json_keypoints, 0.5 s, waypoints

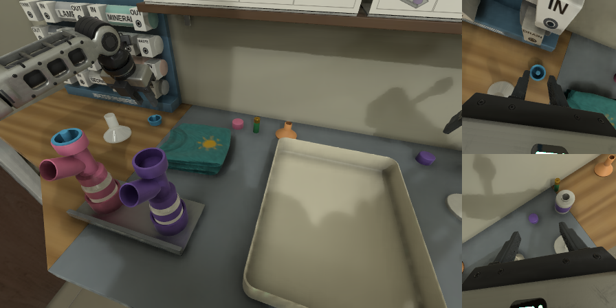R 549 -350 144, 56 -26 -78, -41 -91 1, 76. L 592 398 85, 42 2 -91, 5 -100 0, 36. Base. Head 15 43. Camera 120 21 394, 71 19 -68, 26 -97 0
{"right": {"points": [481.5, -318.9, 237.5, 568.8, -306.3, 143.0, 529.8, -394.3, 144.2]}, "left": {"points": [541.6, 396.0, 194.2, 593.6, 370.2, 85.6, 590.8, 425.9, 85.3]}, "base": [0.0, 0.0, 0.000], "head": [0.260, 0.752]}

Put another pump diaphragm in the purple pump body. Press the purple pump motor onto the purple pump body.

{"right": {"points": [515.7, -403.6, 196.2, 608.6, -406.7, 106.2, 556.6, -487.7, 106.9]}, "left": {"points": [541.5, 395.2, 194.3, 593.7, 369.6, 85.6, 591.0, 425.3, 85.5]}, "base": [0.1, 0.0, 0.000]}
